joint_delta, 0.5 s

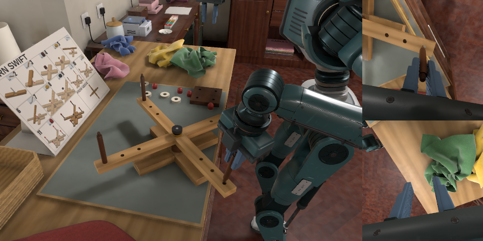R joints 88 67 -79 110 92 -99 147, 422 -320 250, 0 0 -100, 97 -24 0, 34. L joints 120 120 -115 128 -93 90 -123, 261 439 183, 16 -17 -97, -70 68 -23, 13. Torso joints 479. Base. Camera 272 927 645, 17 -79 -59, -98 -21 0

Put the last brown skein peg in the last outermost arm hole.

L493506491506485485499487 B500500500
